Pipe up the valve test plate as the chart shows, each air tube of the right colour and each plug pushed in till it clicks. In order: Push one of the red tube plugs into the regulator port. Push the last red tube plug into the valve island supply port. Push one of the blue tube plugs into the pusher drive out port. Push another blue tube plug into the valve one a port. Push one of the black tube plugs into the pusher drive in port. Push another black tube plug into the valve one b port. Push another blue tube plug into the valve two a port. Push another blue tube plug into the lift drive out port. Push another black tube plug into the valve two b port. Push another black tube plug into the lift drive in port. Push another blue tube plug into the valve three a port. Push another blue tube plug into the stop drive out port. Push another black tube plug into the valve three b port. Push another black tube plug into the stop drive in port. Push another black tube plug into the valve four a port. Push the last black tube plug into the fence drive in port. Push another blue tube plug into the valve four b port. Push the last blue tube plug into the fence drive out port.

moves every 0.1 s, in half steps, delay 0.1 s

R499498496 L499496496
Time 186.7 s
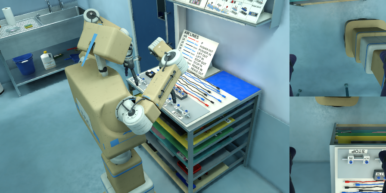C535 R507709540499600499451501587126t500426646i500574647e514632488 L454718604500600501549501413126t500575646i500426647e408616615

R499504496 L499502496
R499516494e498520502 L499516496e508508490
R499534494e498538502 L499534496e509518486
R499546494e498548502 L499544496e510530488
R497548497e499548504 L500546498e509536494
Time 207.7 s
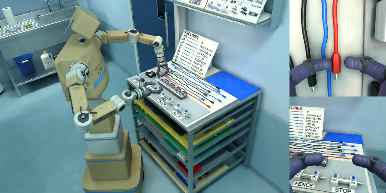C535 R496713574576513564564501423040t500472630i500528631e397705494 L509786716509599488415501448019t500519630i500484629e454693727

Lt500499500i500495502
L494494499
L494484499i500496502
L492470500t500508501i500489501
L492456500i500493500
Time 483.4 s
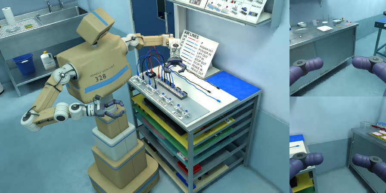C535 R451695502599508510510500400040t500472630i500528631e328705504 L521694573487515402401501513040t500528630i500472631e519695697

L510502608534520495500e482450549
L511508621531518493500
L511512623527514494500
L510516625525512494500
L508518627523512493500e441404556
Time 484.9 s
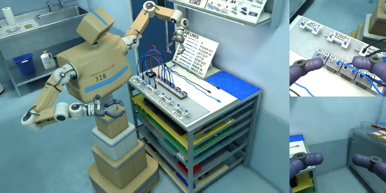C535 R451695502599508510510500400040t500472630i500528631e328705504 L528713667466572439413501549040t500528630i500472631e492642717

L506532618520514487500
L506534618522514487500
L504534620524512487500
L502534618525512484500
L502534616525514482500
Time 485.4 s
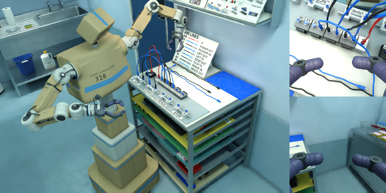C535 R451695502599508510510500400040t500472630i500528631e328705504 L530722698469584456419501558040t500528630i500472631e496636709

L502536616524514480500
L501540613526514480500
L501548613528514477500
L502558608527514475500e496518519
L502566602527512475500
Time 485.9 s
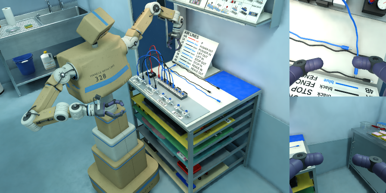C535 R451695502599508510510500400040t500472630i500528631e328705504 L532735729481596478427501568040t500528630i500472631e497640710

L503574596527512473500
L503584585526514472500
L500596574526514472500
L496598554523514474500
L497596533518512480500
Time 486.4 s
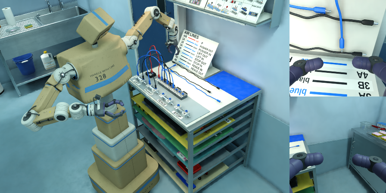C535 R451695503599508510510500400040t500472630i500528631e328705504 L534758752502600501436501577040t500528630i500472631e496650719

L499582515513508485500
L497560505
L496538501
L496516501
L496502501502500498500
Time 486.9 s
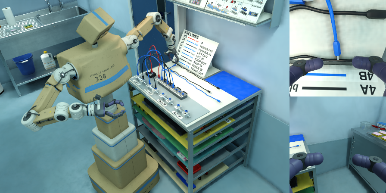C535 R451695502599508510510500400040t500472630i500528631e328705504 L535776755510599507440500580040t500528630i500472631e497661723

hold
hold
Re498494502 L500516502500494500500t500492500i500505500
L504534501500490500500
L504536501500492500500t500494500i500505500
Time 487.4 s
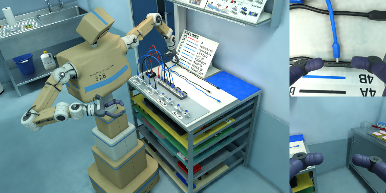C535 R451694502599508510510500400040t500472630i500528631e328704504 L535778755511599508438500578034t500525630i500474631e498663723

L500528502i500505500
L496522501i500504500
L496518501t500499500
L498512500t500500499i500504498
L498508500t500499500i500501500
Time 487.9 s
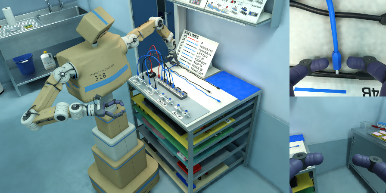C535 R451695502599508510510500400040t500472630i500528631e328704505 L536786756510599508436500577024t500520630i500480631e501671722

Lt500499499i500504499
Lt500500501i500499501
hold
Lt500496501i500504501
Lt500495500
Lt500495500i500505500
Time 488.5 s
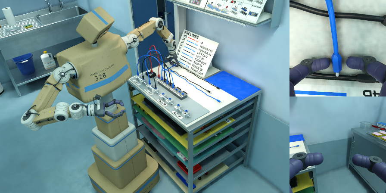C535 R451695502599508510510500400040t500472630i500528631e328704505 L536787756510599508436500577021t500519631i500482631e501672722

Lt500496500i500505500
Lt500497500i500505500
Lt500502499i500501499
Lt500499497i500506496
Lt500494495i500511493
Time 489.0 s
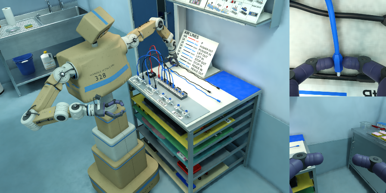C535 R451695502599508510510500400040t500472630i500528631e328704505 L536787756510599508436500577011t500514631i500487631e501672722

Lt500491495i500514492
Li500511494
Lt500491496i500512493
hold
Li500513493
hold
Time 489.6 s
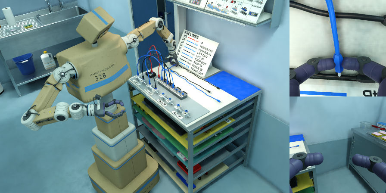C535 R451695502599508510510500400040t500472630i500528631e328704505 L536787756510599508436500577007t500513629i500490629e501672722

hold
hold
hold
L498496498
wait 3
L498486498t500489494i500517490
L498472498i500517489
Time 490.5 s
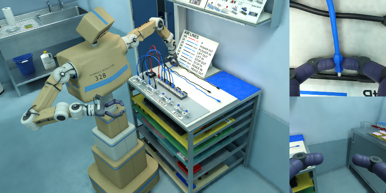C535 R451695502599508510510500400040t500472630i500528631e328704505 L536787755510599508436500577007t500513629i500490630e501672722

L495450497t500488494i500518489
L492430494
L488402490494490508500
L484384485485480514500
L480382474476470522500
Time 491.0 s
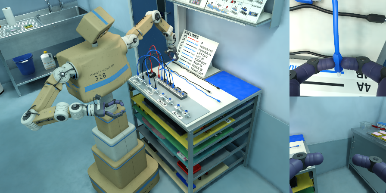C535 R451695502599508510510500400040t500472630i500528631e328704505 L534768754507600506432500573006t500512629i500489630e497659723

L477394460471466525500
L476402438467464526500
L477408417463464525500
L482418402462466523500t500489493i500519487
L488426392462466521500
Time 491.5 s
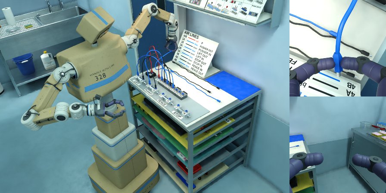C535 R451695502599508510510500400040t500472630i500528631e328704505 L528742737489597478413501549006t500512629i500489630e492644719

L495438386463468517500
L499450385464472512500
L500460383464480512500
L503466378465488510500
L508472373467496509500
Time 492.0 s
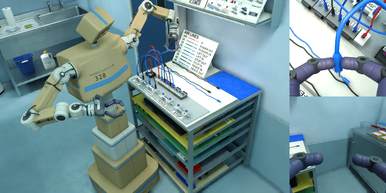C535 R451695503599508510510500400040t500472630i500528631e328704505 L528727704486583446404501527006t500512629i500489630e485641721

L513478374469502509500e510534516
L512482372469504509500
L510482373471504507500
L511484377471502507500
L510484373471500507500
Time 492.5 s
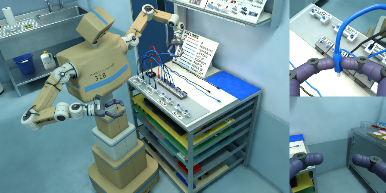C535 R451695502599508510510500400040t500472630i500528631e328704505 L531722670479566428404501529006t500512629i500489630e487650726

L510488373471494507500
L510492371473486506500
L507494375472470504500
L503494387474456502500
L499492396471448500500
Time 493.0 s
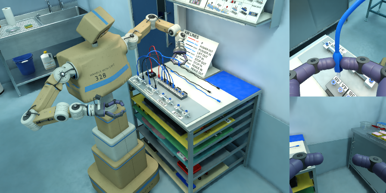C535 R451695502599508510510500400040t500472630i500528631e328704505 L534720639484548414402501519006t500512629i500489630e493669728

L497494404473448500500
L496496429477456499500
L498498453483466498500
L498498480491480498500
L497498495
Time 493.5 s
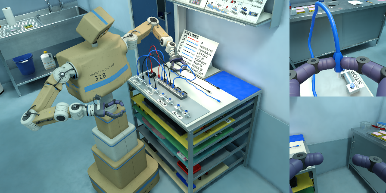C535 R451695502599508510510500400040t500472630i500528631e328704505 L535719616521529407402501478006t500512629i500490630e494675728

L498498500498496500500
hold
hold
hold
hold
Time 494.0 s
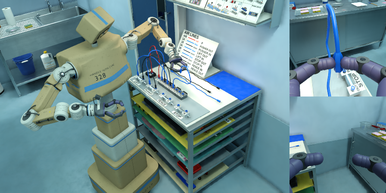C535 R451695502599508510510500400040t500472630i500528631e328704505 L535719615524528407403500475006t500512629i500490630e494675728

B502497503
B506492511
L498496498 B511484520
B517476530
B522469539
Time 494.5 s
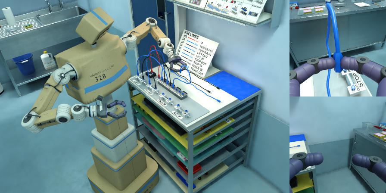C535 R455695500599508514514500401040t500472630i500528631e331704498 L535719616528528408404500471006t500512629i500490630e490675726

Lt500490494i500520486 B527463547
B531458554
B534454559
B538449565
B540447568
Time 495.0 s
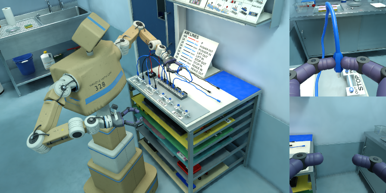C535 R475695485594508533533500406040t500472630i500528631e352704462 L530719615545528415412500453006t500512629i500490630e466675716

B542445571
B542445571
B543444573
B541448568
B540448567
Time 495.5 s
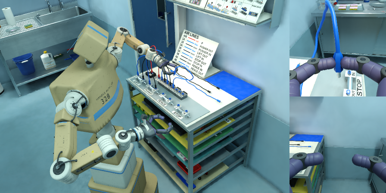C535 R506695472582508557557500418040t500472630i500528631e392704419 L525718612566528430427501431006t500512629i500490630e437675693

B536452562
B532457555
B528462548
B524468541
B518475532
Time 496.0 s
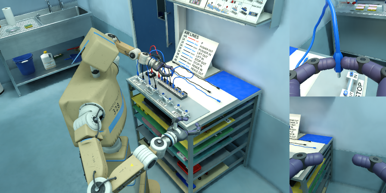C535 R532695468568508573573500431040t500472630i500528631e435704391 L522718609579528446443501418006t500512629i500490630e418675668

B512483522
B507490513
hold
hold
hold
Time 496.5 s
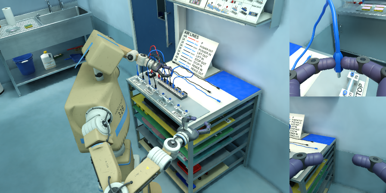C535 R540695468564508576577500436040t500472630i500528631e450704384 L521718608582528450448501415006t500512629i500490631e412675659

hold
hold
hold
hold
hold
hold
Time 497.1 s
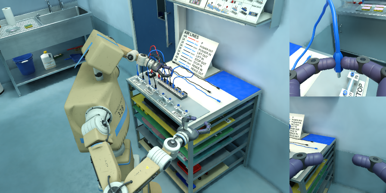C535 R540695468564508576577500436040t500472630i500528631e450704384 L521719608582528450448500415006t500512629i500490631e413675660

Le513482501
Le521470501
Le516476500
Le516476500
Lt500490495i500520485e520472500
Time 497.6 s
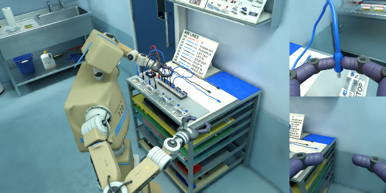C535 R540695468564508576576500436040t500472630i500528631e450704384 L521719608582528450448500415006t500512629i500490631e415671660

Le522472499
Le520480498
Le520478498
Le524476497
Le528476496
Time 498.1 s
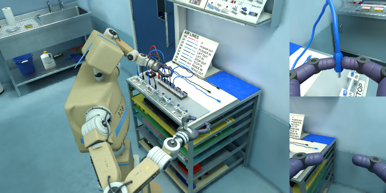C535 R540695468564508576576500436040t500472630i500528631e450704384 L521719608582528450448500415006t500512630i500490630e420663659

Le528476496
Le532476495
Le534476495
Le537476492
Le541476489
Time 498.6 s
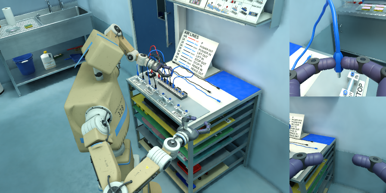C535 R540695468564508576576500436040t500472630i500528631e450704384 L521718608582528450448500415006t500512630i500490630e428656658

Le544476486
Le548478485
L501498494497494495500e532502497
L507498484493484489500
L513498475493472485500
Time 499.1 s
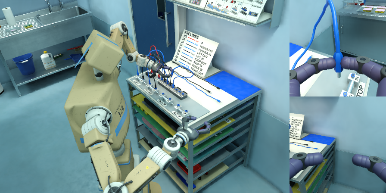C535 R540695468564508576576500436040t500472630i500528631e450704384 L522719607584526452451500413006t500512630i500490630e439651655

L519498465494462483500
L517498467495464485500
L510496479496476491500
L507496484499482494500
L506496480499486494500e470616484
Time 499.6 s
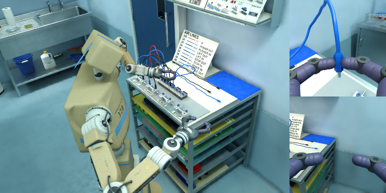C535 R540695468564508576576500436040t500472630i500528631e450704384 L527718602596513476476500403006t500512630i500490630e433681661

L508496470496488493500e444658461
L504506491498480492500e417690420
L501530504500470492500e422700372
L500560498500470492500e445668348
L502584489501480494500e467598389
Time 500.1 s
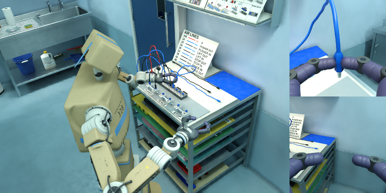C535 R539695468564508576576500436040t500472630i500528631e450704384 L529722600600507496496500400006t500512630i500490630e417724644

L503604495499490496500
L500612500500496498500
L497610503500498500500
L494596501
L496580501
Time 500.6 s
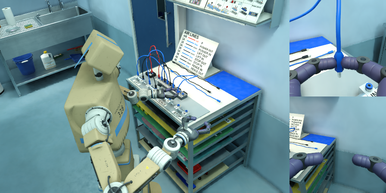C535 R540695468564508576576500436040t500472630i500528631e450704384 L530751599600504504504501400005t500513630i500491630e411739625

L498558502
L498538502
L496518501
hold
hold
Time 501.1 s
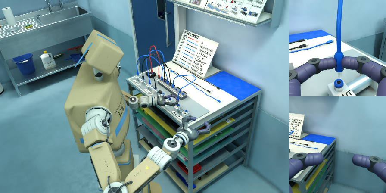C535 R540695468564508576576500436040t500472630i500528631e450704384 L529763599600504504504501400005t500513631i500491630e411742621

hold
hold
hold
L499498504
hold
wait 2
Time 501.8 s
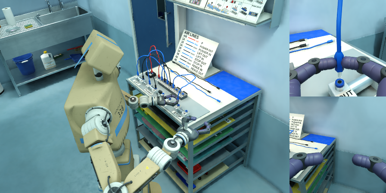C535 R540695468564508576576500436040t500472630i500528631e450704384 L529763599600505504504501400006t500513631i500491630e411741621

L498506500
L500514500
L502516500
L504514499
L502510500
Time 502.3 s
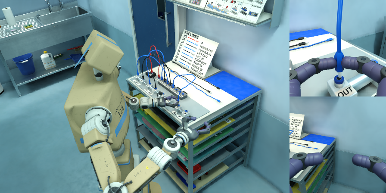C535 R540695468564508576576500436040t500472630i500528631e450704384 L530766599600504504504500400006t500513631i500491630e411742620

L498506500
L494506501t500488493
L492508502
L492508500
L494506499
